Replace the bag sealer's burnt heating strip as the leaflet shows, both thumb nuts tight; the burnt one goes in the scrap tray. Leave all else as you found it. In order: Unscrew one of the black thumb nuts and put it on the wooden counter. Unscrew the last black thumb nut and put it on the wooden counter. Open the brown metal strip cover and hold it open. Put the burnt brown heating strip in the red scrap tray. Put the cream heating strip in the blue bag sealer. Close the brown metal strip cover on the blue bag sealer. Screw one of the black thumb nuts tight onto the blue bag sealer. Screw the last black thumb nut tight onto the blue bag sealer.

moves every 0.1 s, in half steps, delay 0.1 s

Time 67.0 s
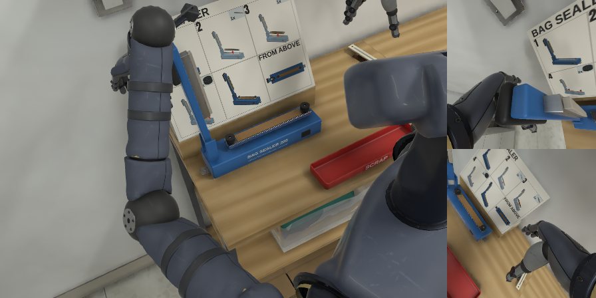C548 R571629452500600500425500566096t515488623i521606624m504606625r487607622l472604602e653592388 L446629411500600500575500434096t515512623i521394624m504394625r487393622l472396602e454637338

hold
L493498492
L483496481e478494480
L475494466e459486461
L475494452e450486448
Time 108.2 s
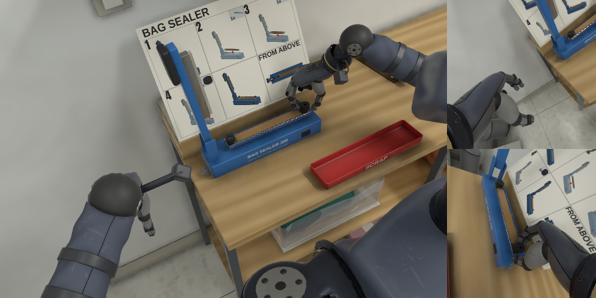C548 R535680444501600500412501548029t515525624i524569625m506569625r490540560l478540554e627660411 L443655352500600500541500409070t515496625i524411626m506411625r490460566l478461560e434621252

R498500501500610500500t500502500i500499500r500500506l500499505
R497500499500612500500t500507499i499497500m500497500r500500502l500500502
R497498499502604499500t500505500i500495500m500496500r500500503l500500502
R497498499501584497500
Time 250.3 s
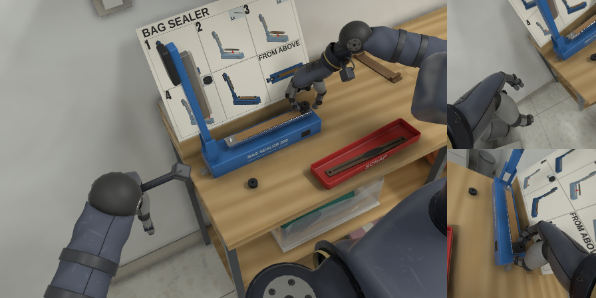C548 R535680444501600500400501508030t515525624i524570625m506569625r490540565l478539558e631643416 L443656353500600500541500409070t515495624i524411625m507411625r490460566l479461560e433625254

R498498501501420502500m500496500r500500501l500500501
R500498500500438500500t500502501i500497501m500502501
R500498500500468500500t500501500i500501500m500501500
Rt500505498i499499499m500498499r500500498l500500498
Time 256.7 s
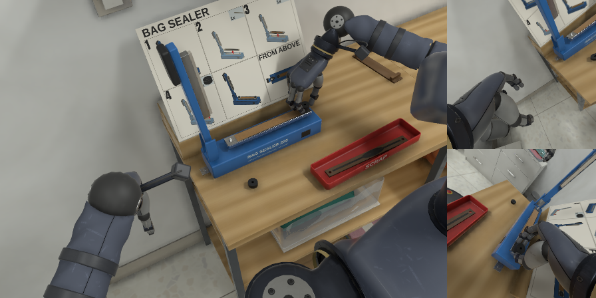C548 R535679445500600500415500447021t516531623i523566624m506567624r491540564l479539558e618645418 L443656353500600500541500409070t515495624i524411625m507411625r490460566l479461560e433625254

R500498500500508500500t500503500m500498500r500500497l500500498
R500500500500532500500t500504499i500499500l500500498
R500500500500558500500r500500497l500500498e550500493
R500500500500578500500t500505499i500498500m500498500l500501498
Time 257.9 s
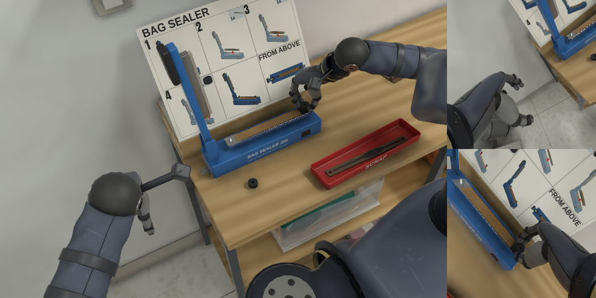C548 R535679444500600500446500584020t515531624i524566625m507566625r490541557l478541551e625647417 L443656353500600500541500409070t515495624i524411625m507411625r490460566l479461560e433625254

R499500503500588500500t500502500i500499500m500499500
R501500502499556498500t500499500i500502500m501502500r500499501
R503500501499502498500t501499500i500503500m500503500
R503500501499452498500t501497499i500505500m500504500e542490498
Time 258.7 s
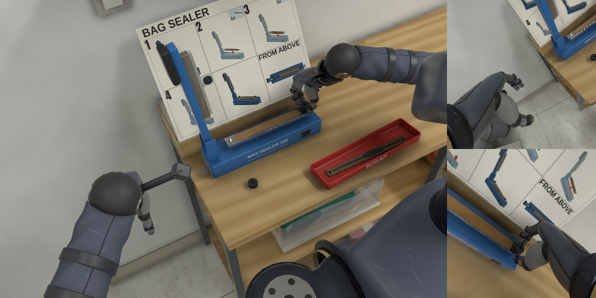C548 R535679444501600500445501583028t516527624i524570625m507570625r490541557l478541551e627646416 L443656353500600500541500409070t515495624i524411625m507411625r490460566l479461560e433625254

R501500502499404503500t499498501r500499506l500499504
R501498504499408503500r500500504l500499503
R501500502499408503500t500503500i500498500m500498500r500501505l500499505
R498498501498406501500t501508499i499496500m499496499r500501502l501500503
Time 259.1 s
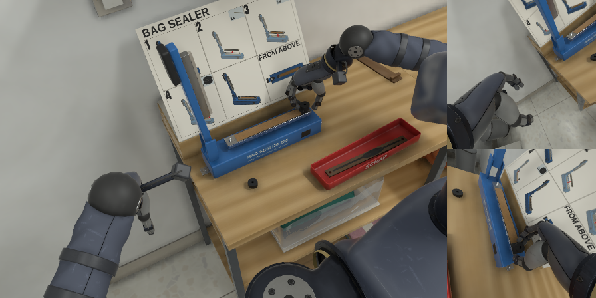C548 R535679445501600500402501517030t515525625i524569625m507570625r490540563l478540556e631644416 L443656353500600500541500409070t515495624i524411625m507411625r490460566l479461560e433625254

R498498501498408501500t500505500i500495500m500495500r500500503l501500503
R498498501501420502500i500499500m500495500
R500500500501446502500t500502500i500499500m500499500
R500500500500498500500t500507498i499497499m500499499r500500498l500500498e499492503
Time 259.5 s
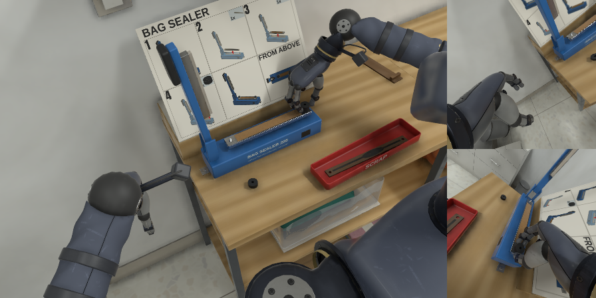C548 R534679445500600500410500456022t515529625i524566625m506565625r490540566l479539559e620645418 L443656353500600500541500409070t515495624i524411625m507411625r490460566l479461560e433625254

R502500499500548500500t501511496i499495498m500498498r500500497
R501500497500578500500t500508498i500497499m500499499l501500497
R501500497500590500500i500496499m500496499r500500497l501500497
R499498498500594500500t502507498i499495499r500500497
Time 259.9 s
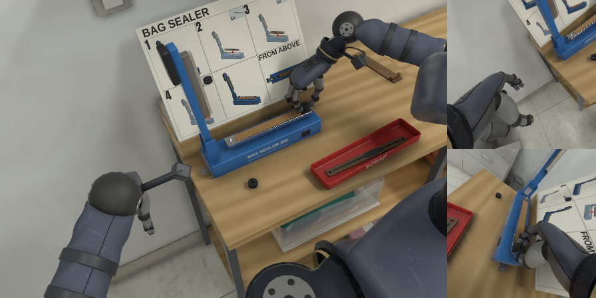C548 R535679445501600500400501493020t514531624i524565625m506566625r490540563l479539557e630644416 L443656353500600500541500409070t515495624i524411625m507411625r490460566l479461560e433625254

R499498498500592500500t502508498i499494499m500495499l500500498e525498493
R499500498500592500500t503510498m499495499r500500497l500500498
R499500498500596500500l500500498
R497500499500598500500t503510497r500501497l500501498
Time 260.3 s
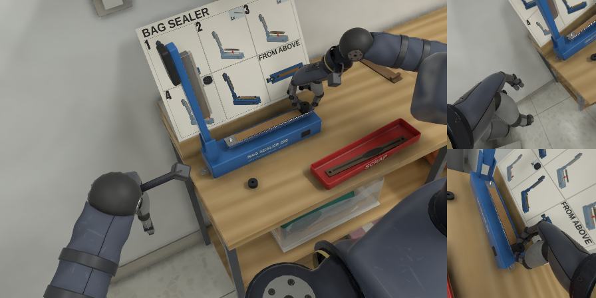C548 R535679444501600500414501551019t514531624i524565625m506565625r491540560l479539554e633644415 L443656353500600500541500409070t515495624i524411625m507411625r490460566l479461560e433625254

R498500501500604500500t502509497m500495498l500501498
R498500501500604500500t501506498i499496499m500497499r500500499l500500499
R498500501501588497500t500502500i500499500m500499500r500499501l500499501
R500500500501556497500t500499500i500502500m500502500
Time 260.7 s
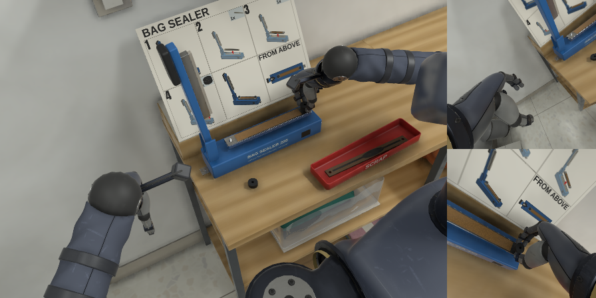C548 R534679444499600500480500598019t515531624i524565625m506565625r491540558l479540552e618646418 L443656353500600500541500409070t515495624i524411625m507411625r490460566l479461560e433625254

R501500502499502498500t500498500i500503500m500503500
R503500501499450498500t501497500i500504500m500504500e544490497
R504500501499416498500t501497500i500504500m500504500
R504502501499400498500m500502500
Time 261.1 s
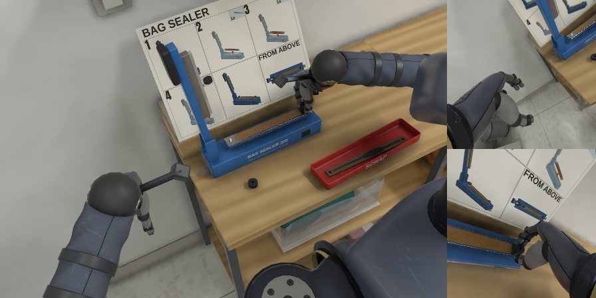C548 R534679444500600500471500596026t515527624i524568625m506568625r491539559l479539553e624645417 L443656353500600500541500409070t515495624i524411625m507411625r490460566l479461560e433625254

R502502499498396501500t500497500i500501500r500500502l500500501
R502500499499400503500l500500503e548480492
R503498501499406503500r499501504l500500503
R501498504499408503500r499501504l501499503
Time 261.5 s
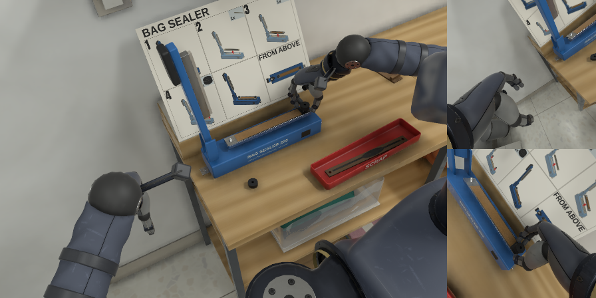C548 R535679444501600500413501550030t515525624i524570625m506570625r491539561l478539555e634642415 L443656353500600500541500409070t515495624i524411625m507411625r490460566l479461560e433625254

R499500503498406501500t500503500i500499500r500501505l500500504
R499500503500404500500t501507498i499497499m500497499r500500502l500500502
R498500501501408502500t500505500i500495500m501496500r500500502l500500502
R498500501499420503500t500503500m501496500
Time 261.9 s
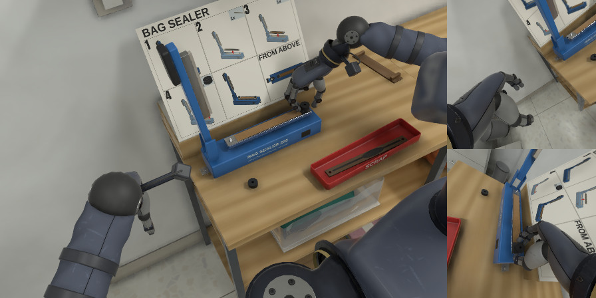C548 R535679445501600500400501490027t515527624i524569625m506569625r490540565l478539559e629643417 L443656353500600500541500409070t515495624i524411625m507411625r490460566l479461560e433625254

R500500500498440501500m500497501
R500500500500468500500i500500499m500501500
Rt500505498i499499499m500499499r500500498l500501499
Rt501509497i499497499m500497498r500500497l501500497
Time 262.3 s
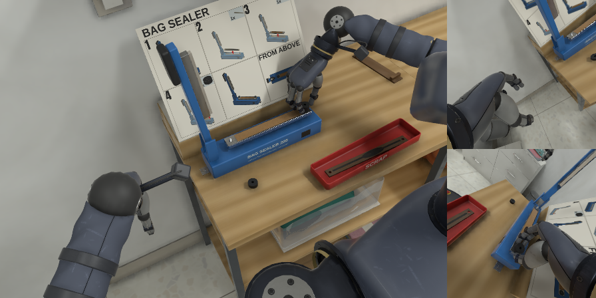C548 R534679445500600500415500448022t515529624i524566625m506566625r490540566l479539559e618644418 L443656353500600500541500409070t515495624i524411625m507411625r490460566l479461560e433625254

Ri499496499l501501497
R500498500500508500500i500495499m500495499r500500497
R500498500500532500500r500500497l501501497
R502498499502558499500t500508498e554498492
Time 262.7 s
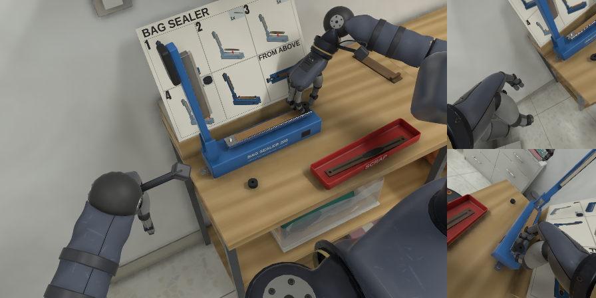C548 R534679445500600500412500452020t515531623i524565625m506565625r490540562l479540556e621644418 L443656353500600500541500409070t515495624i524411625m507411625r490460566l479461560e433625254

R502500499502578499500i499495499r500500497l500500498
R502500499500590500500r500501497l500500498
R501500497498594501500
R499500498500592500500e518514492
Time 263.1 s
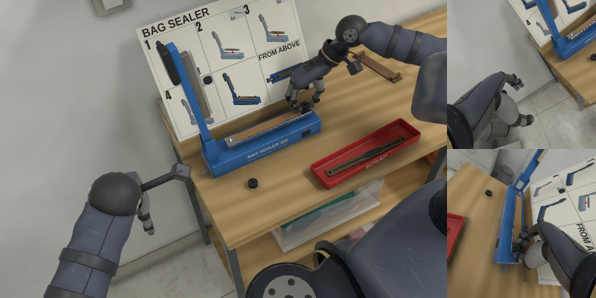C548 R535679445501600500401501511019t515531623i524565625m507565625r490540559l479540553e632642416 L443656353500600500541500409070t515495624i524411625m507411625r490460566l479461560e433625254

R500500500500592500500t502508498r500501498l500501498
R500500500500596500500
R498500501500598500500
R498500501500604500500t501508498m499495498r499501499l500501499
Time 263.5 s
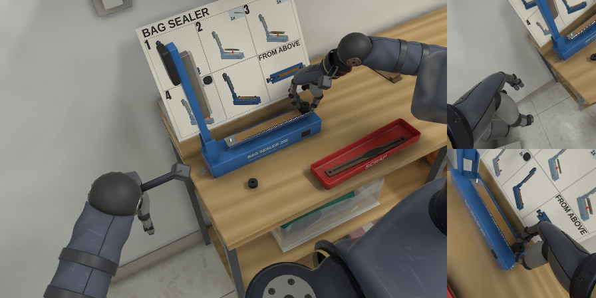C548 R535679444501600500431501573019t515531623i524565625m507565625r490541557l479541551e629646416 L443656353500600500541500409070t515495624i524411625m507411625r490460566l479461560e433625254

R500500500500602500500t500505499i499497499m500497499
R500498500502588499500t500501500i500499500m500499500r500500501
R500498500501556497500t500499500i500501500m500502500r501499501l500499501
R500498500499502498500t500498500i500503500m500503500
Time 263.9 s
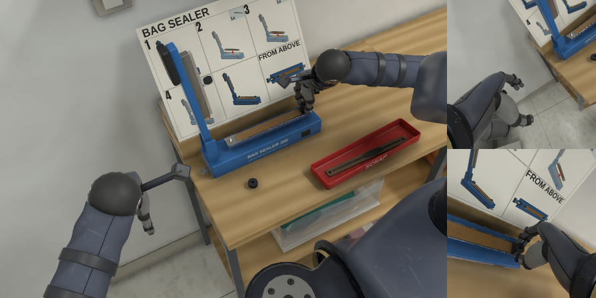C548 R534679444499600500487500599020t515530624i524565625m506565625r490542556l478542551e618647417 L443656353500600500541500409070t515495624i524411625m507411625r490460566l479461560e433625254

R502500499499450498500t500498500i500504500m500504500
R504500499500414500500i500503500
R502500499498398501500t500498500r500500501l501500501e577486490
R500498500500398500500t500497500r499499504l500500503
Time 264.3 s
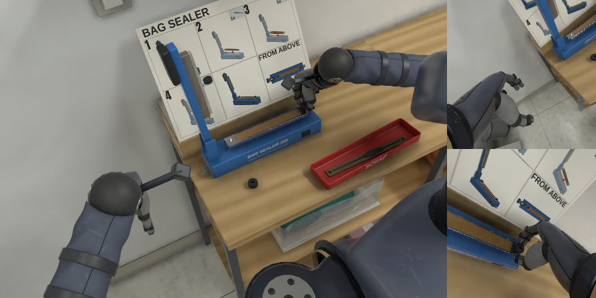C548 R535679444501600500453501588027t515528624i524569625m506569625r491541557l478541552e627646416 L443656353500600500541500409070t515495624i524411625m507411625r490460566l479461560e433625254

R500498500501402502500l500499503e546482492
R501500502499404503500i500501500l500499506
R501498504499406503500t500498500r500500502
R501498502499406503500t500501500i500499500m500499500r500500505l501499504
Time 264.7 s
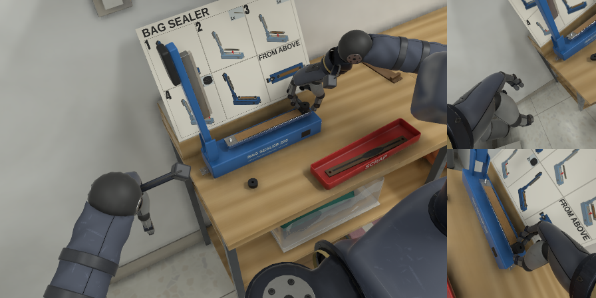C548 R535679444501600500406501534030t515525624i524569625m506569625r490540561l478539557e632644415 L443656353500600500541500409070t515495624i524411625m507411625r490460566l479461560e433625254

R498500501499406503500t501506499i499497500m500497499r500500503l501500501
R498500501499408503500t500504500i500496500m500495500r500500503l501500501
R498500501500420500500i500496500
R500498500500448500500t499501501i500496500m500501500l500500501
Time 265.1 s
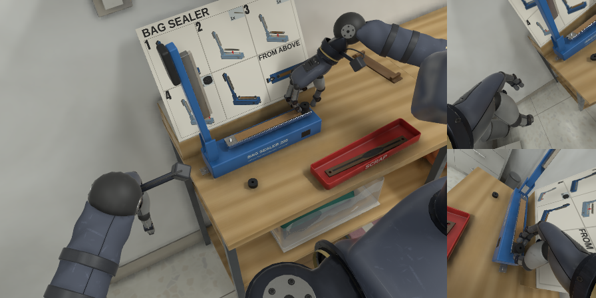C548 R535679445500600500406500466023t515529624i524566625m506566625r490540565l479539559e622645418 L443656353500600500541500409070t515495624i524411625m507411625r490460566l479461560e433625254

R502500499500500500500t500499500i500501500m500500499
R503500501502548499500t500504499i500499499m500498499r500500499l500500499e544498493
R504500499502576499500t500505498r500500497l500500497
R502498499500590500500m500497500l501500497
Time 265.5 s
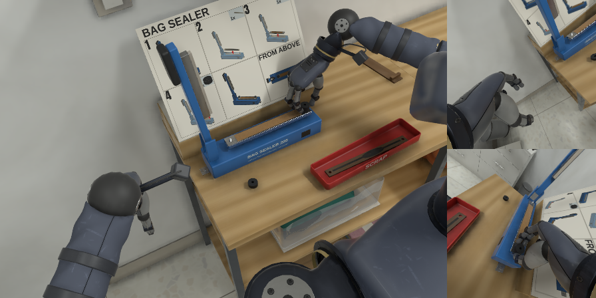C548 R535679445501600500405501469023t515528624i524566625m506566625r490540566l479539560e624645417 L443656353500600500541500409070t515495624i524411625m507411625r490460566l479461560e433625254

R500500500501594502500t501504499i499497500m500496499r500500497
R500500500501594502500t501505499m499495498r500500497l501501497
R500498500501594502500t501506499i499497499
R500500500500594500500i499496499m500495498r500500497
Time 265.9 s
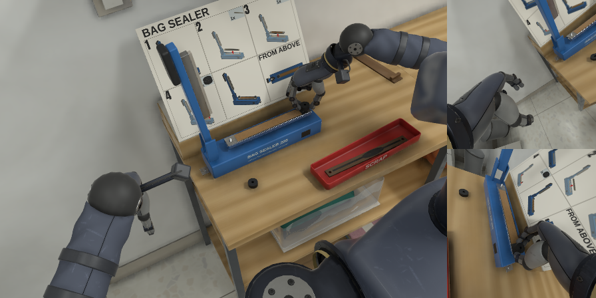C548 R535679444500600500410500544020t515531623i524565625m506566625r490540561l479540556e633643415 L443656353500600500541500409070t515495624i524411625m507411625r490460566l479461560e433625254

R500500500500598500500t501507499i499495499m500494499r500501497l500500498
R500500500500604500500l500500498
R500500500500602500500t500505499i500497499m500496499r500500499l500500499
R500500500500586500500t500501499i500499499m500500499r500499501l500500501
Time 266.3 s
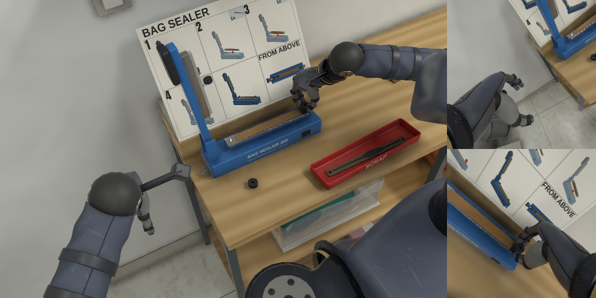C548 R535679444500600499455500589019t516531624i524565625m506565625r490541558l479540553e626644417 L443656353500600500541500409070t515495624i524411625m507411625r490460566l479461560e433625254

R500500500501556497500t500499500i500502500m500502500
R500500500501502497500t500498500i500503500m500503500
R502500499500450500500t500498500i500503500m500503500r500500501
R504502501498414501500
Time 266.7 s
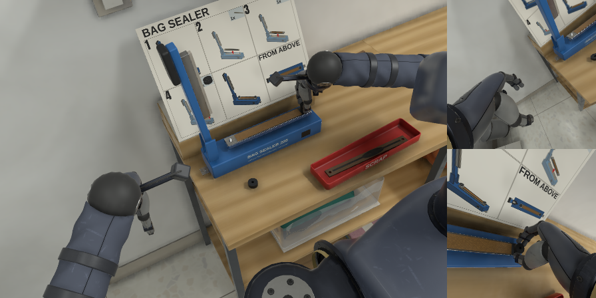C548 R534679444500600500486500599024t516529624i524567625m506567625r490540560l479540554e620646418 L443656353500600500541500409070t515495624i524411625m507411625r490460566l479461560e433625254

R503500501500398500500l501500501e574488489
R500498500501398502500t500498500m500501500r500500503l501499502
R500498500499400503500t500497500i500501500r500501504l501499503e548480492
R501498502499404503500
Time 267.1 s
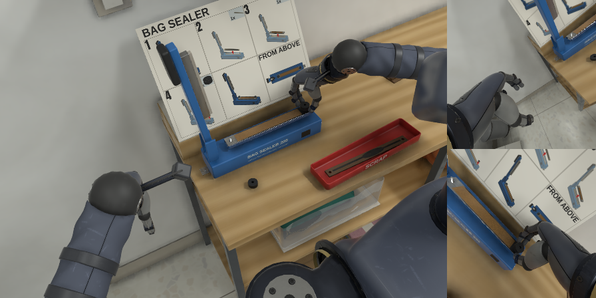C548 R535680444501600500424501565027t516527624i524568625m506569625r491540562l479539556e633643416 L443656353500600500541500409070t515495624i524411625m507411625r490460566l479461560e433625254

R501496502501406502500t500498501r499500503l500500502
R501498502499406503500t500501500r499500502l500500502
R499498503499406503500t500506499i499498500m500497499r499500500l500500501
R496500501499410503500t500504500i500497500m500496500r500500501l500500501
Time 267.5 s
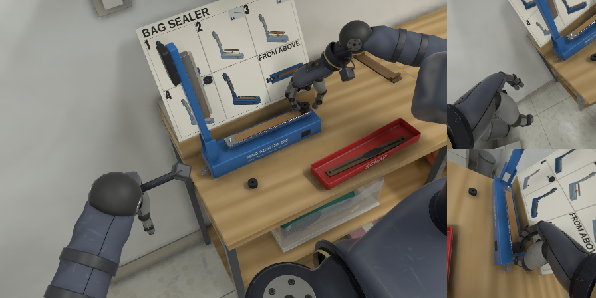C548 R535679445501600500400501499029t515525624i524569625m506569625r490540565l479539559e629643417 L443656353500600500541500409070t515495624i524411625m507411625r490460566l479461560e433625254

R497500499501420502500i500497501l500500501
R500498500500438500500t499501501i500497501m500501501
R500498500500468500500t499497500i500496500
R500498500500490500500t500502499i500499499m500498499
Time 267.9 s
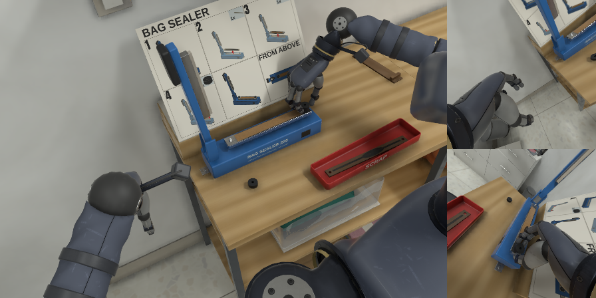C548 R534679445500600500414500449023t515529624i524566626m506567625r490540566l479539560e618643418 L443656353500600500541500409070t515495624i524411625m507411625r490460566l479461560e433625254

Rt501507498i500498499m500495499r500500498l500500498
Rt501509498i499497499m500494498r500500497l501500497
R500500500500510500500t500504500i500498500m500497500
R500500500500532500500t500505499m500496499r500500497l501501497
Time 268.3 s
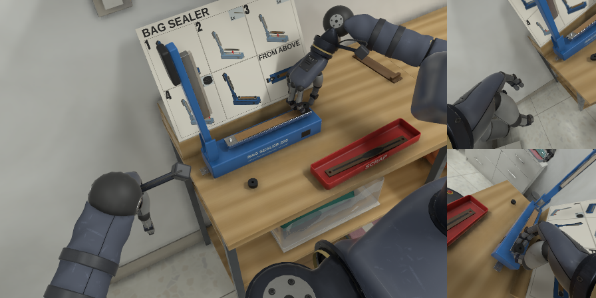C548 R535679445500600500415500447020t515530623i524565625m506565625r490540564l479539558e618643418 L443656353500600500541500409070t515495624i524411625m507411625r490460566l479461560e433625254

R502500499502558499500t500506499i500498499r500500497e554498492
R502502499502578499500l500500498
R502502499500590500500t501507498i499497499m500495498r500500497l500500498
R502500499498594501500t501508498i499496499l500500498
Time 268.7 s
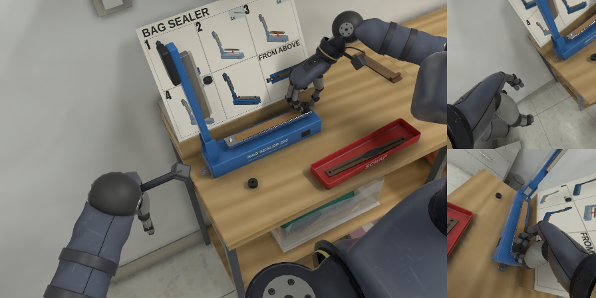C548 R535679444501600500400501493020t515530624i524565625m507565625r490540561l479540555e630643416 L443656353500600500541500409070t515495624i524411625m507411625r490460566l479461560e433625254

R502500499500592500500t501509498m499494498r500501497l500501498e520516491
R502502499500592500500i499495499l500501498
R500500500501596502500
R500500500500598500500r500501499
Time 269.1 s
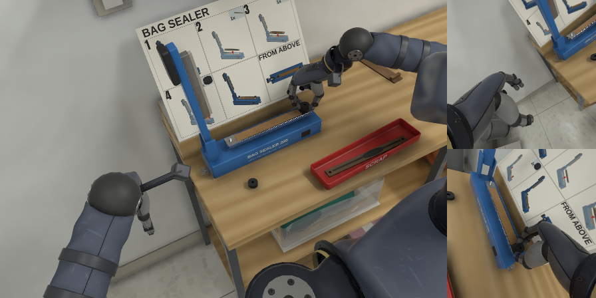C548 R535679444500600499419501559019t516532624i524565625m506566625r490541558l478541552e632645415 L443656353500600500541500409070t515495624i524411625m507411625r490460566l479461560e433625254

R500502500500604500500l500501499
R501502502500602500500t500505499i499496499m500496499
R501500502502588499500t500501500i500499500m500499500l500500501
R501500502501556497500t500499500i500501500m500502500r500499501l500499501
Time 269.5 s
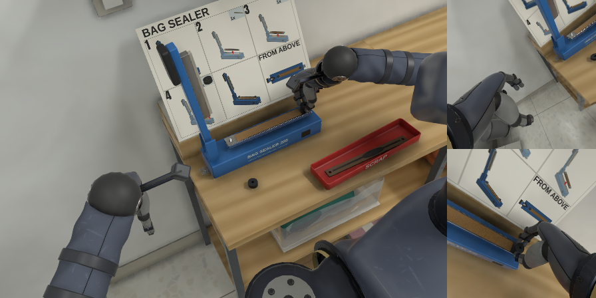C548 R534679444499600500480500598019t516531624i524565625m506565625r490541557l478542551e618647417 L443656353500600500541500409070t515495624i524411625m507411625r490460566l479461560e433625254

R503502501499500498500t500498500i500503500m500503500
R503502501499450498500t500497500i500504500m500504500
R504502501500416500500i500504500e574486493
R502500499498398501500i500501500
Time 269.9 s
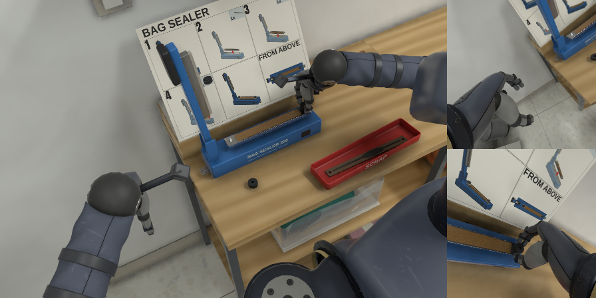C548 R535679444501600500471500596026t516528624i524568625m506568625r490540558l478541552e624646417 L443656353500600500541500409070t515495624i524411625m507411625r490460566l479461560e433625254

R500496500498396501500t500498500r500500502l501500502
R498498501501400502500t499498500i499500500r500500504l500500503e546482492
R500498500501404504500t499498500i500501500r500499504l501499503
R501496502499406503500t499498500r500498503l500500502
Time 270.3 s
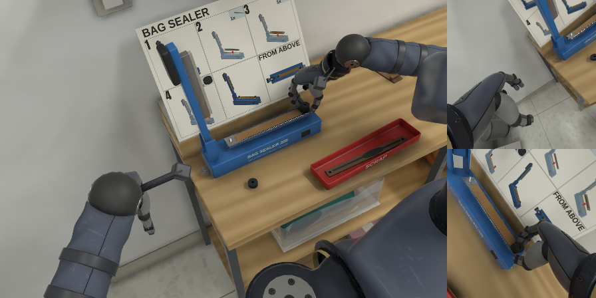C548 R535680444502600500414502550029t515526624i523569625m506569625r490540561l478540555e633643415 L443656353500600500541500409070t515495624i524411625m507411625r490460566l479461560e433625254

R501496502499406503500t500503500i500499500m500498500r500500505l501499504
R499498503499404503500t501508499i500496500m500496499r500501502l501500502
R498500501499408503500t500505500m500495500r500501503l501499503
R497498499499420503500t500501500i500499500m500499500
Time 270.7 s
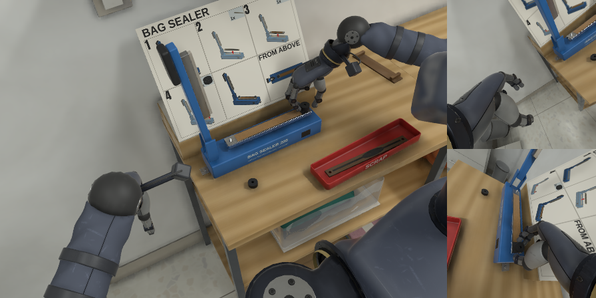C548 R535679445501600500400501490026t515527624i524569625m506568625r490540565l479539558e628644416 L443656353500600500541500409070t515495624i524411625m507411625r490460566l479461560e433625254

R499498498501446502500t500502499i500499499m500499499r499500500l500500501
R499498498500500500500t500507498i499498499m500498498r500500497l500500498
R502498499500548500500t500506498
R502500499500578500500t500503499m500498500r500500497l501500497e562496489
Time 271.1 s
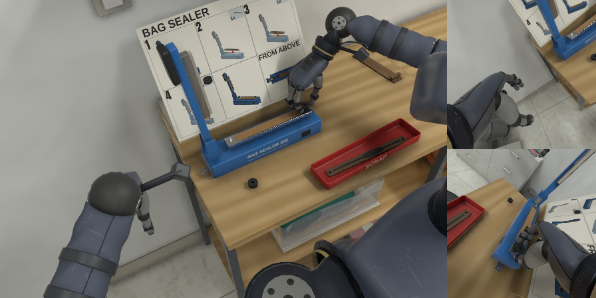C548 R535679445500600500407500462021t515530624i523566625m506566624r490540564l479539558e624645417 L443656353500600500541500409070t515495624i524411625m507411625r490460566l479461560e433625254

R502500499500590500500i500499500r500500497l500500498
R499498498502594499500t501503500i500498500m500497500r500500497l500500498
R499500498502594499500t501505499m500496499r500500497l500500498e523498494
R500500500501592502500t502506499i500497500r500500497l501501498
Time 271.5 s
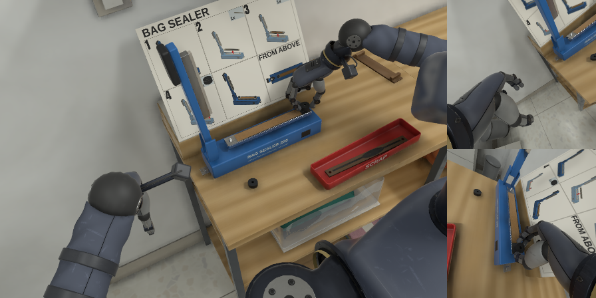C548 R535679444501600500404501528021t515531624i523566625m506566625r490540561l479539555e633643415 L443656353500600500541500409070t515495624i524411625m507411625r490460566l479461560e433625254

R500500500501594502500t502507498i500497499m500495498l501501498
R498500501500598500500t502507498r500501498l500501498
R498500501500604500500t501508498i499495499m500494498
R498500501500602500500t501505499i499497500m500496499
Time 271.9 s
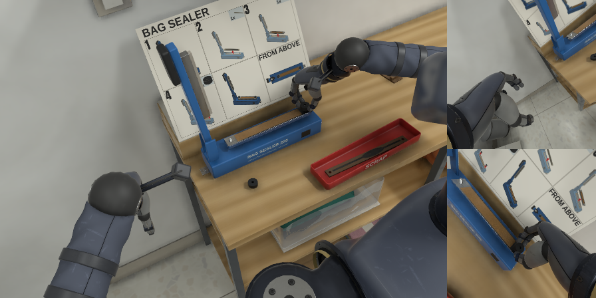C548 R535679444500600500446500584019t516531624i524566625m506565625r491540558l479540553e626645417 L443656353500600500541500409070t515495624i524411625m507411625r490460566l479461560e433625254

R498500501500588500500t500502500i500499500m500499500r500500501l500500501
R500500500499556498500t500499500i500502500m500502500r500499501e447498506
R500500500499502498500t500498500i500503500m500504500
R501500502499450498500t500498500i500504500m500504500
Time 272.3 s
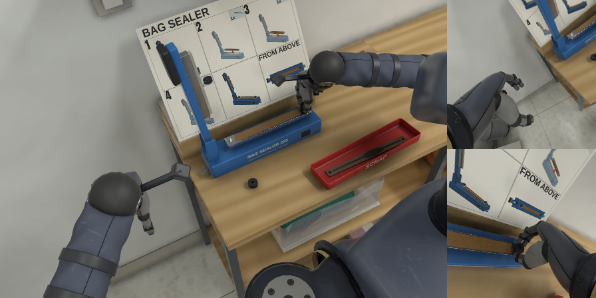C548 R534679444500600500495500600022t515530624i524566625m506566625r491540559l479541553e617645418 L443656353500600500541500409070t515495624i524411625m507411625r490460566l479461560e433625254

R503502501500416500500i500502500m500502500
R504500501500398500500
R504500499500396500500e566488488
R502498499499402503500t500497500r500500502l500500502e546478492
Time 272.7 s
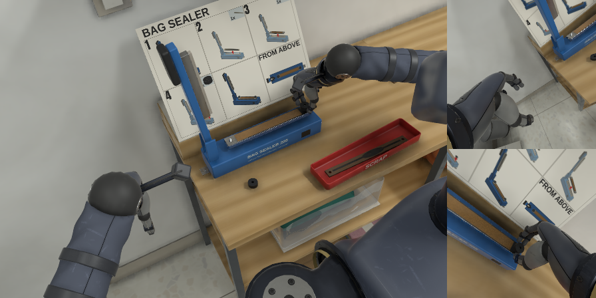C548 R535679444501600500437501577026t515528624i524569625m506569625r491539559l479541553e631644416 L443656353500600500541500409070t515495624i524411625m507411625r490460566l479461560e433625254

R501498502499406503500m500501500l500500503
R499498503499410503500t500497500r499501504
R499498503499410503500t500502500m501500500r499501506l500499505
R499498503499406503500t500507499i500498500m500497500r500501504l501499503
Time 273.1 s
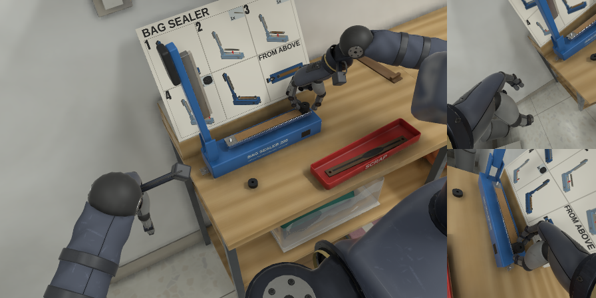C548 R535679444501600500404501527029t515526624i524569625m506569625r491540561l478540556e633642416 L443656353500600500541500409070t515495624i524411625m507411625r490460566l479461560e433625254

R498500501501408502500t500504500i500496500m500496500r500500503l501499503
R498500501501420502500t500503500m500496500
R498500501500436500500t500497500i500496500m500501500
R500500500500464500500t500502500i499500500m500500499
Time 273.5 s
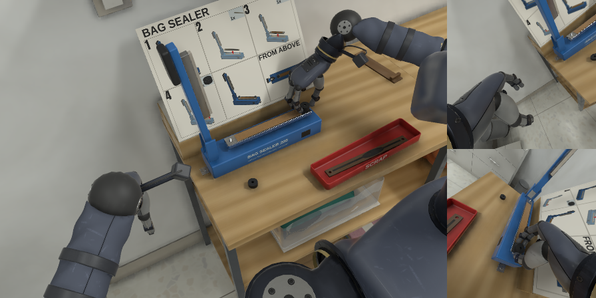C548 R535679445500600500408500462022t516529624i524566625m506566625r490540566l479539559e623644418 L443656353500600500541500409070t515495624i524411625m507411625r490460566l479461560e433625254

R500498500t500507498i499498499m500498499r500501498l500500498
Rt500511498i499498499m500495499r500500497
R500500500500500500500i500497499l501500497
Ri500496499m500496499r500500497l501500497
